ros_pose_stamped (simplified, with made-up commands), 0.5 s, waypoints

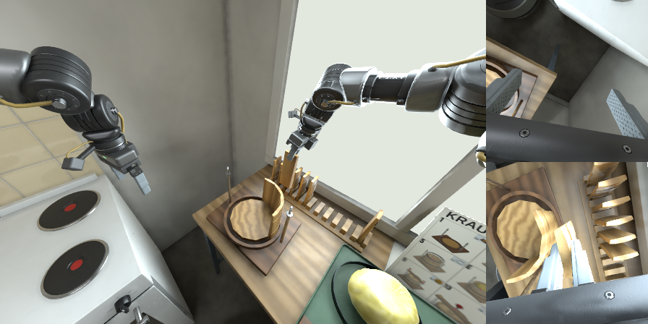R 654 -133 316, 17 19 -97, 72 -69 -1, 12. L 443 363 342, 0 0 -100, 41 91 0, 110. Base. Camera 137 8 683, 78 7 -62, 9 -100 0
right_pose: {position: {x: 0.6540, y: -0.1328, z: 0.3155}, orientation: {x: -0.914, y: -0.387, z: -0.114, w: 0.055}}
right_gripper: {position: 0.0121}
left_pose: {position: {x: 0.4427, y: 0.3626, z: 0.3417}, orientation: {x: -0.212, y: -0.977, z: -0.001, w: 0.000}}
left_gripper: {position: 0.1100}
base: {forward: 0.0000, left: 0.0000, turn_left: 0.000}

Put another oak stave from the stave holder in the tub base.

right_pose: {position: {x: 0.6790, y: -0.0193, z: 0.3146}, orientation: {x: -0.757, y: -0.640, z: -0.100, w: 0.087}}
right_gripper: {position: 0.0000}
left_pose: {position: {x: 0.4418, y: 0.3629, z: 0.3417}, orientation: {x: -0.212, y: -0.977, z: 0.000, w: 0.000}}
